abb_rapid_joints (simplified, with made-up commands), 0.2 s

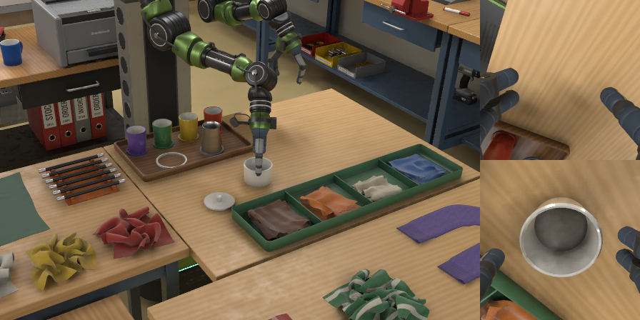R joints -23 33 53 -36 -65 -114, 670 -35 73, 0 0 -100, -83 55 0, 108, tips 0 -63 145, 12 62 147, -12 62 147. L joints 5 -23 134 -12 -72 -163, 370 267 157, 0 0 -100, 92 38 0, 78, tips 0 48 145, 12 -47 146, -12 -47 146. Torso joints 711. Base. Camera 2008 -921 1003, -74 45 -50, 52 86 1
T_ROB_R: MoveAbsJ [-23.0,32.9,53.0,-36.0,-65.5,-114.0], v10, fine, tool0;
T_ROB_R: g_MoveTo 107.6;
T_ROB_R: Set_thumb [0.0,-63.0,145.5];
T_ROB_R: Set_index [11.5,61.6,146.6];
T_ROB_R: Set_middle [-11.5,61.8,146.5];
T_ROB_L: MoveAbsJ [4.7,-22.9,133.9,-11.8,-72.4,-162.7], v10, fine, tool0;
T_ROB_L: g_MoveTo 77.6;
T_ROB_L: Set_thumb [0.0,47.9,145.3];
T_ROB_L: Set_index [11.5,-46.6,146.3];
T_ROB_L: Set_middle [-11.5,-46.9,146.4];
Set_torso [711.2];
Set_base [0.0,0.0,0.0];

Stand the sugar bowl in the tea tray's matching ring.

T_ROB_R: MoveAbsJ [-22.9,33.7,47.9,-37.3,-62.0,-111.2], v150, fine, tool0;
T_ROB_R: g_MoveTo 108.2;
T_ROB_R: Set_thumb [0.0,-63.5,145.2];
T_ROB_R: Set_index [11.5,61.9,146.6];
T_ROB_R: Set_middle [-11.5,62.2,146.5];
T_ROB_L: g_MoveTo 78.3;
T_ROB_L: Set_thumb [0.0,48.5,145.1];
T_ROB_L: Set_index [11.5,-47.8,146.2];
T_ROB_L: Set_middle [-11.5,-47.3,146.4];
Set_base [-0.2,0.0,0.0];
